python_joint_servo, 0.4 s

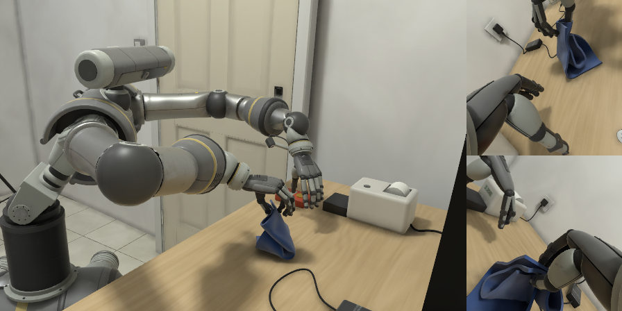R joints -22 108 52 142 22 -75 97, 662 -267 104, 41 -10 -91, 88 -21 42, 11, tips 14 18 105, 17 37 99, 3 48 105, -11 60 102, -23 64 92. L joints 133 7 -95 66 114 -55 -34, 755 -136 78, 0 0 -100, -9 100 0, 81, tips 13 10 103, 18 -89 104, 3 -90 105, -11 -90 102, -23 -87 86. Torso joints 86. Camera 419 -1068 500, 15 94 -30, 99 -15 3
right.servo_j([-0.383, 1.876, 0.913, 2.470, 0.393, -1.313, 1.696])
right.gripper.move(0.011)
right.move_thumb(0.014, 0.018, 0.105)
right.move_index(0.017, 0.037, 0.099)
right.move_middle(0.003, 0.048, 0.105)
right.move_ring(-0.011, 0.060, 0.102)
right.move_little(-0.023, 0.064, 0.092)
left.servo_j([2.321, 0.126, -1.656, 1.145, 1.991, -0.956, -0.585])
left.gripper.move(0.081)
left.move_thumb(0.013, 0.010, 0.103)
left.move_index(0.018, -0.089, 0.104)
left.move_middle(0.003, -0.090, 0.105)
left.move_ring(-0.011, -0.090, 0.102)
left.move_little(-0.023, -0.087, 0.086)
torso.move(0.086)

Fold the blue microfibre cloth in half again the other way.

right.servo_j([-0.422, 2.074, 0.960, 2.385, 0.496, -1.540, 1.894])
right.move_thumb(0.014, 0.019, 0.105)
right.move_middle(0.004, 0.048, 0.105)
right.move_ring(-0.010, 0.061, 0.103)
left.move_thumb(0.014, 0.011, 0.103)
left.move_ring(-0.011, -0.091, 0.102)
left.move_little(-0.024, -0.088, 0.085)
